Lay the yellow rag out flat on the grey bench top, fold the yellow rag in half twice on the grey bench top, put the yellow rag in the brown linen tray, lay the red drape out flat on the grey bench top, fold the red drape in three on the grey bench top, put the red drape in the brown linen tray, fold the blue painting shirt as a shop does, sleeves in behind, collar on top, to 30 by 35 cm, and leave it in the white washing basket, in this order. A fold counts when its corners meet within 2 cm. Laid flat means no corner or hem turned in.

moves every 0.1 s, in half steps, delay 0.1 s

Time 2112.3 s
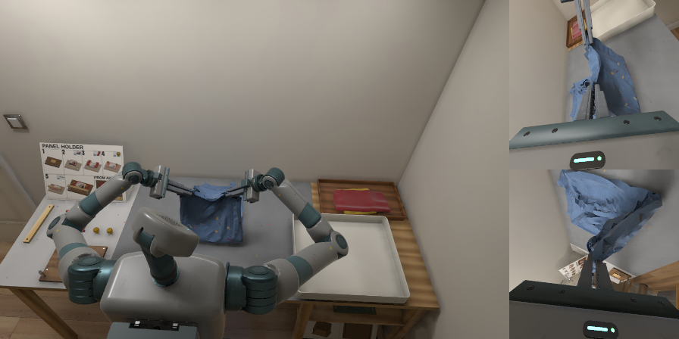C544 R474771491431566529496536407008e575767422 L433771493572566522495536407006e321765437

R497534557497500497500 L496532555
R498536555496502499500 L498534555497498503500
R500538554496502499500 L497536554497498503500
R503538554496502499500 L500538554497498503500
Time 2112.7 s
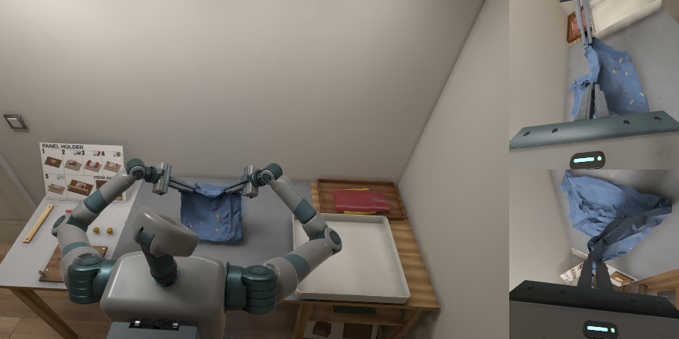C544 R473777502431568527496533406008e570769427 L433777503571567520496533406006e326766439

R504540552 L500540551494498503500
R505542551497502497500 L500544551
R504544549497502497500 L501546550494498503500
R504546549496502496500 L502546548
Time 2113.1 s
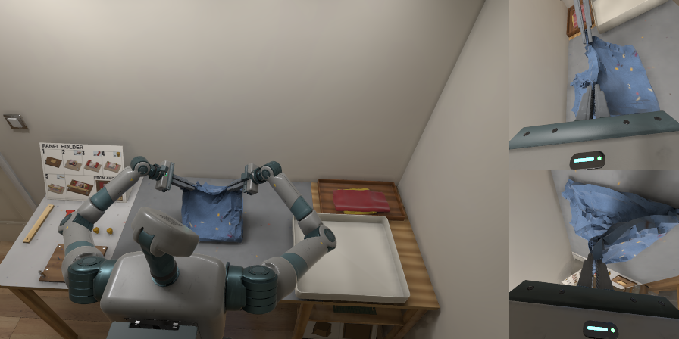C544 R474783510432569525496531405008e566770429 L433783511570569519496531405006e329767441

R507546549 L504546547496498504500
R504548547496502499500 L504548544
R505552545496502499500 L502550545496498504500
R504554544494502497500 L502550542
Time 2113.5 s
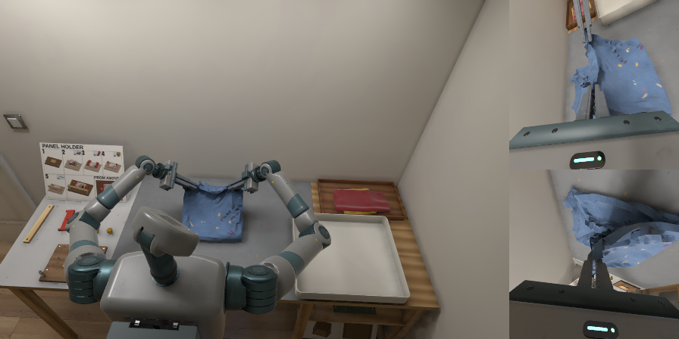C544 R475791518433570524496529404008e562770432 L433791519569570518496528404006e335768444

R504554544 L501550544496498502500
R502552545497502497500 L501550544496500502500
R501552544497502497500 L501550547496500502500
R498552544497502497500 L501550547497498503500
